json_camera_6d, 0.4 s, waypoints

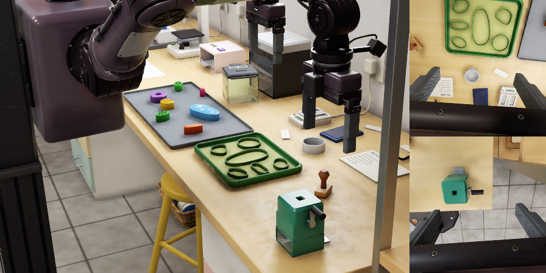R 217 -6 1139, 4 92 39, 42 34 -84, 110. L 145 -201 1554, 4 92 40, -39 -35 85, 110. Base. Camera 713, -4 -92 -39
{"right": {"position": [0.217, -0.006, 1.139], "rotation": [0.906, -0.197, 0.374, 0.422, 0.343, -0.839], "gripper": 0.110}, "left": {"position": [0.145, -0.201, 1.554], "rotation": [-0.919, 0.187, -0.348, -0.394, -0.350, 0.850], "gripper": 0.110}, "base": [0.000, 0.000, 0.000]}

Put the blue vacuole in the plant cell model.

{"right": {"position": [0.216, -0.006, 1.139], "rotation": [0.906, -0.199, 0.374, 0.422, 0.341, -0.840], "gripper": 0.110}, "left": {"position": [0.114, -0.169, 1.587], "rotation": [-0.996, 0.006, 0.084, 0.075, -0.396, 0.915], "gripper": 0.110}, "base": [0.000, 0.000, 0.000]}
